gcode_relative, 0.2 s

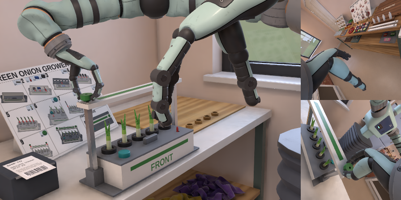R 462 -412 237, -1 0 -100, -80 61 1, 22, tips 12 21 104, 20 55 105, 5 57 105. L 457 114 335, 0 0 -100, -100 0 0, 81, tips 13 10 103, 18 -89 104, 3 -90 105. Base. Camera 628 386 421, -37 -90 -25, -92 39 -5

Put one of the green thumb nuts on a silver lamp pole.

T1 G91 G1 X0.2 Y0.5 Z0.1 A0.0 B0.0 C0.0 S6.6
T1 M100 (thumb) 1.3 -0.8 0.7
T2 G91 G1 X0.3 Y0.5 Z-0.2
